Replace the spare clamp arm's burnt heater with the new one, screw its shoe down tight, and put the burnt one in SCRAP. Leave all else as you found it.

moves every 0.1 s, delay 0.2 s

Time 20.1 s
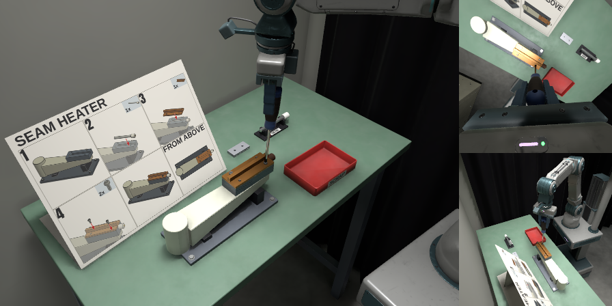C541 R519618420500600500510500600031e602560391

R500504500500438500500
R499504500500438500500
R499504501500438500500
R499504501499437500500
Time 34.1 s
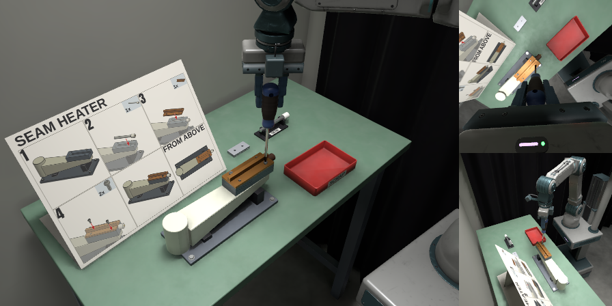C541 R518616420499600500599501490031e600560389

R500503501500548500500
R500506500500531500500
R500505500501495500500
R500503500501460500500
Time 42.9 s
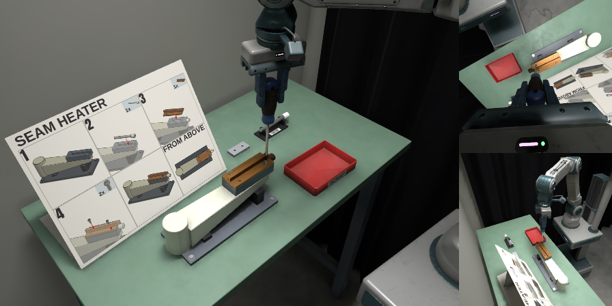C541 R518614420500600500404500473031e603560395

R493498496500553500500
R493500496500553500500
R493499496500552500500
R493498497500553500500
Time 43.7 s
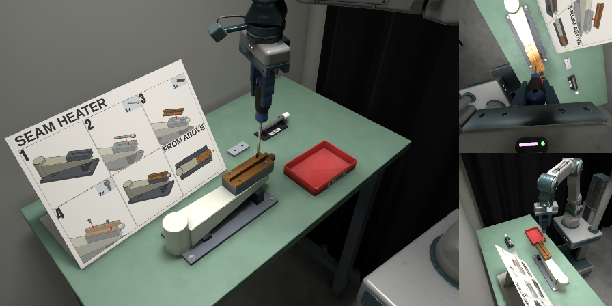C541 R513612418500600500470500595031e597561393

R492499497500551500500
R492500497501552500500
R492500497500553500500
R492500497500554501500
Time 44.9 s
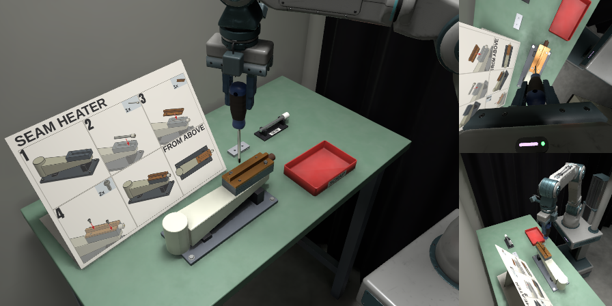C541 R503612413500600500590500456031e586565389

R496505499500547501500
R499505499500536500500
R500503500500523500500
R500502500500511500500
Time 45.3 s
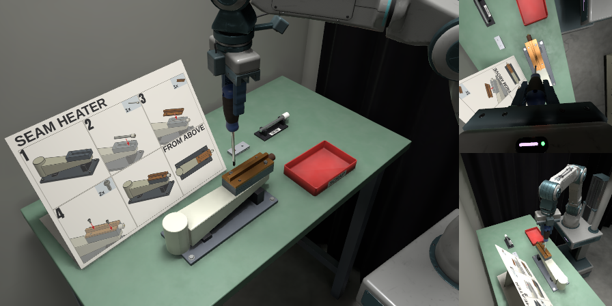C541 R500613413500600500537500407031e584566387

hold
hold
hold
hold
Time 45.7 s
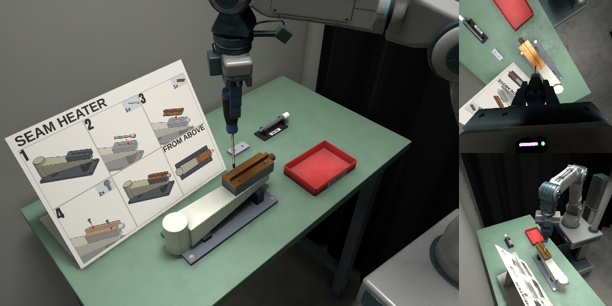C541 R500615412500600500516500401031e583566386

R497503499
R494507498
R495507498
R498505499
R501504500500501500500
R500505500500497500500
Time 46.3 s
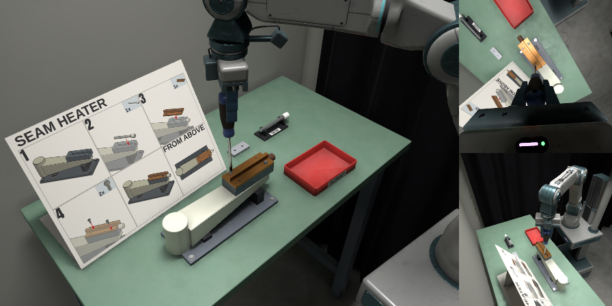C541 R498617412500600500516500401031e582567386

R500504500500475500500
R500504500500452499500
R500504500500441499500
R500504500500439500500
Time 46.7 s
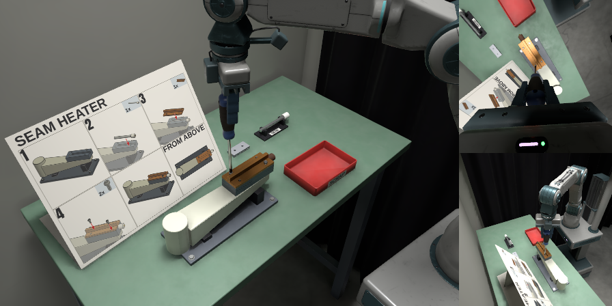C541 R498618412500600500529500404031e582567386

R500503500500438500500
R500503500500438500500
R500503500500439500500
R500503500500439500500
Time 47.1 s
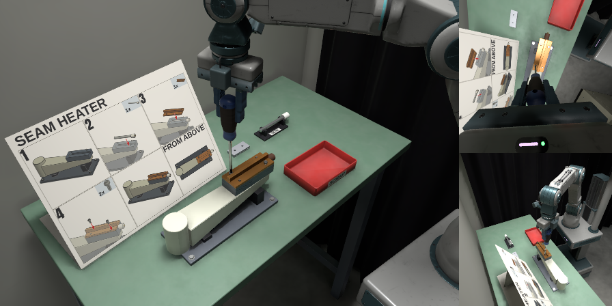C541 R499618412499600500592501461031e583567389

R500503500500438500500
R500503500500438500500
R500503500500439500500
R499503500500439500500
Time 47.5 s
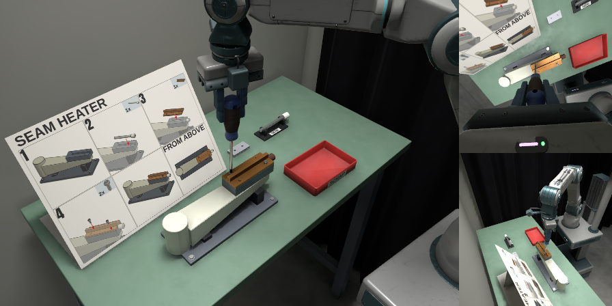C541 R499618412500600500588500548031e584567392

R499503501500438500500
R500503501499438500500
R500503501499438500500
R500503500500439500500
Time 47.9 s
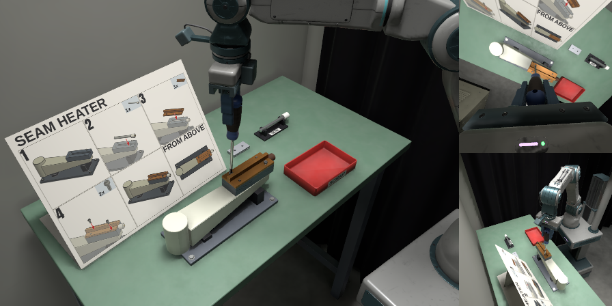C541 R499618412500600500518500598031e585567395

R499503500500439500500
R499503501499438500500
R499503501499438500500
R500503501499438500500
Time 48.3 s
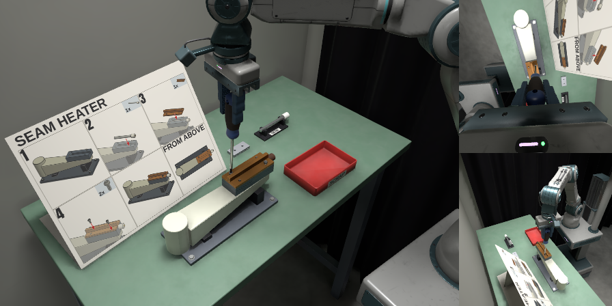C541 R499618412500600500435500576031e585568398

R500503501500438500500
R499503501500439499500e500505515
R499503501500439499500
R499503501499443499500
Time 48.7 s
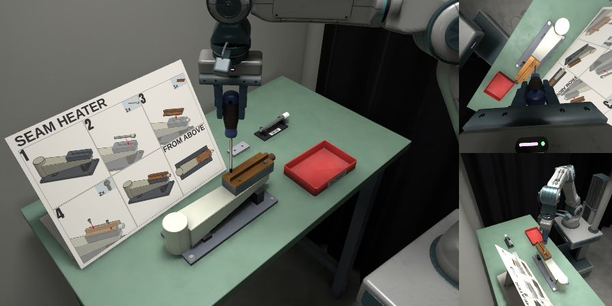C541 R498618412500600500400500496031e586569403

R500503501499463500500
hold
R500503500500497500500
hold
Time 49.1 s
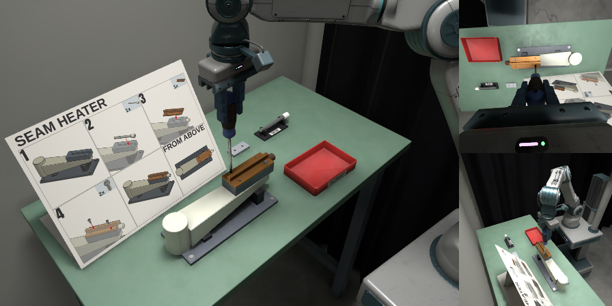C541 R498618412500600500430500429031e585570408

hold
R500499500500488500500
R500496500500481500500
R500496500500507500500
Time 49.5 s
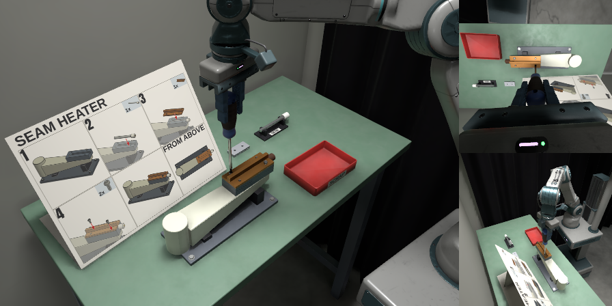C541 R498618412500600500432500427031e586570408

R501498501500541500500
R501499500500558500500
R501499499500560500500
R501499499500560500500
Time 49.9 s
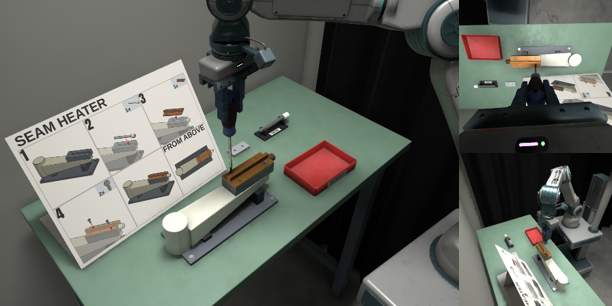C541 R498617412500600500423500436031e585570407

R500500500500561500500
R500500500500561500500
R501500499500561500500
R501500499500561500500
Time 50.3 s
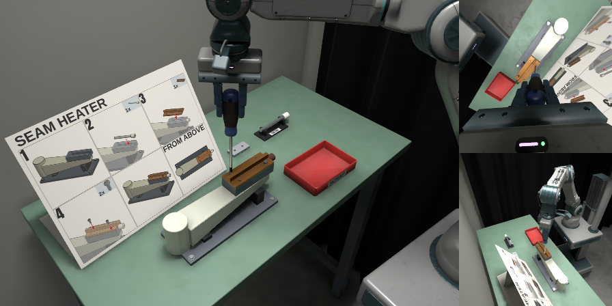C541 R498617412500600500402500520031e585568402

R500499499500561500500
R500499499500561500500
R500500499500561500500
R500500500500561500500
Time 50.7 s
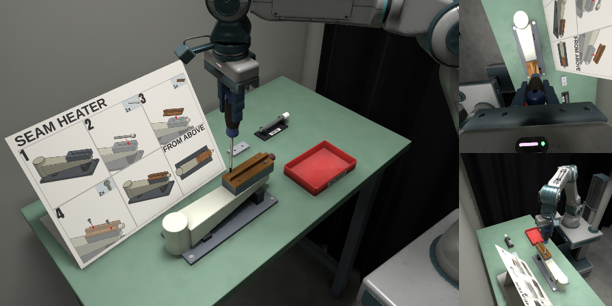C541 R499617412500600500454500589031e585567398

R500500500500561500500
R500500500500560500500
R499500499500560500500
R499499500500561500500
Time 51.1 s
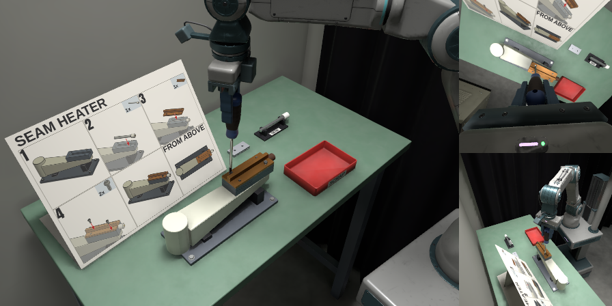C541 R499617412500600500541500591031e584567394

R500499500500561500500
R500499501500561500500
R500499500500561500500
R500500501500561500500
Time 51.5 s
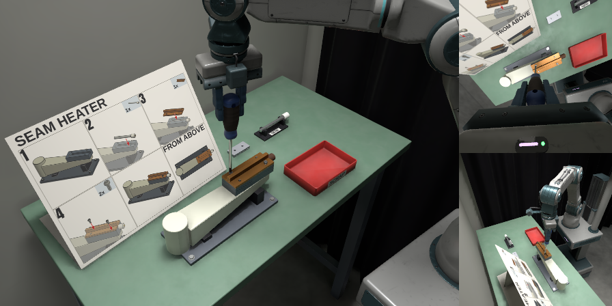C541 R498617412500600500597500526031e583567391

R500501501500559500500
R500503501501549500500
R500506500501531500500
R500505500500495500500
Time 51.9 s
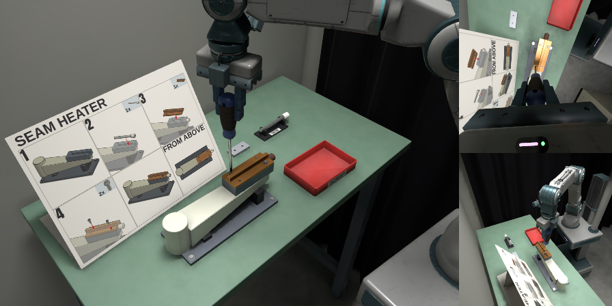C541 R498617412500600500581500442031e582567388

R500504500500460500500
R500504500500442500500
R500504500500438500500
R500504500500437500500
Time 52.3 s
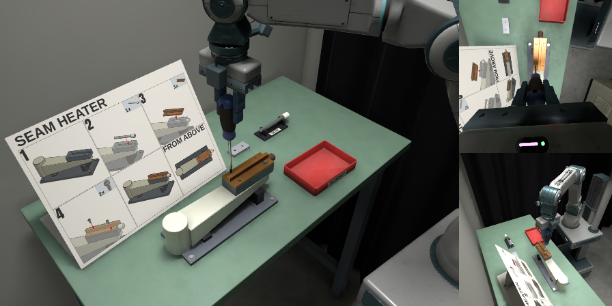C541 R498618411500600500581500442031e582567388

R499504500500437500500
R500503500500438500500
R500503501500438500500
R500503501500438500500
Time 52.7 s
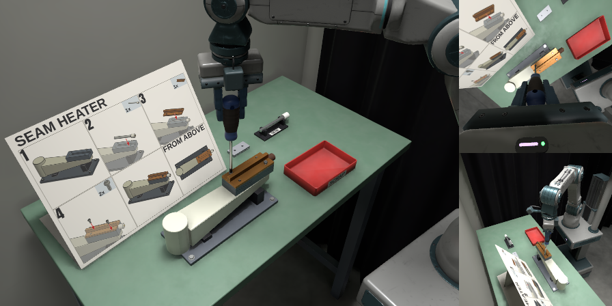C541 R499618411500600500596500527031e584567391

R500503501500437500500
R500503501500437500500
R500503501500438500500
R500503501500438500500
